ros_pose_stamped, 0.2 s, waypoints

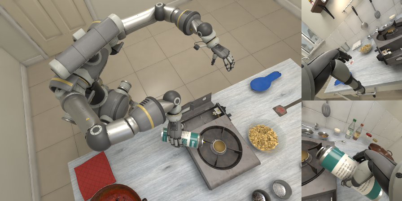R 768 -194 168, 27 1 -96, 16 -99 4, 59, tips 13 5 105, 18 77 105, 3 77 105, -11 76 102, -23 75 91. L 856 223 199, 27 -20 -94, -86 39 -33, 81, tips 13 11 103, 18 -88 105, 3 -89 106, -11 -90 102, -24 -88 86. Camera 794 -409 957, -26 39 -88, 93 35 -11
right_pose: {position: {x: 0.7678, y: -0.1942, z: 0.1681}, orientation: {x: 0.988, y: 0.082, z: 0.134, w: 0.007}}
right_gripper: {position: 0.0592}
right_thumb: {thumb_x: 0.0131, thumb_y: 0.0049, thumb_z: 0.1047}
right_index: {index_x: 0.0176, index_y: 0.0768, index_z: 0.1054}
right_middle: {middle_x: 0.0032, middle_y: 0.0768, middle_z: 0.1052}
right_ring: {ring_x: -0.0106, ring_y: 0.0764, ring_z: 0.1021}
right_little: {little_x: -0.0232, little_y: 0.0753, little_z: 0.0915}
left_pose: {position: {x: 0.8559, y: 0.2226, z: 0.1995}, orientation: {x: -0.528, y: 0.832, z: -0.159, w: 0.060}}
left_gripper: {position: 0.0806}
left_thumb: {thumb_x: 0.0126, thumb_y: 0.0107, thumb_z: 0.1032}
left_index: {index_x: 0.0176, index_y: -0.0877, index_z: 0.1047}
left_middle: {middle_x: 0.0035, middle_y: -0.0891, middle_z: 0.1056}
left_ring: {ring_x: -0.0106, ring_y: -0.0901, ring_z: 0.1021}
left_little: {little_x: -0.0236, little_y: -0.0879, little_z: 0.0857}

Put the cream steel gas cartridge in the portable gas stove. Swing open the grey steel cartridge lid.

right_pose: {position: {x: 0.7758, y: -0.1614, z: 0.1690}, orientation: {x: 0.978, y: 0.158, z: 0.135, w: 0.021}}
right_gripper: {position: 0.0444}
right_thumb: {thumb_x: 0.0125, thumb_y: 0.0472, thumb_z: 0.0938}
right_index: {index_x: 0.0174, index_y: 0.0529, index_z: 0.1036}
right_middle: {middle_x: 0.0035, middle_y: 0.0629, middle_z: 0.1032}
right_ring: {ring_x: -0.0107, ring_y: 0.0705, ring_z: 0.1021}
right_little: {little_x: -0.0231, little_y: 0.0717, little_z: 0.0921}
left_pose: {position: {x: 0.8626, y: 0.2311, z: 0.2011}, orientation: {x: -0.536, y: 0.827, z: -0.158, w: 0.061}}
left_thumb: {thumb_x: 0.0126, thumb_y: 0.0103, thumb_z: 0.1033}
left_index: {index_x: 0.0178, index_y: -0.0887, index_z: 0.1042}
left_middle: {middle_x: 0.0035, middle_y: -0.0893, middle_z: 0.1056}
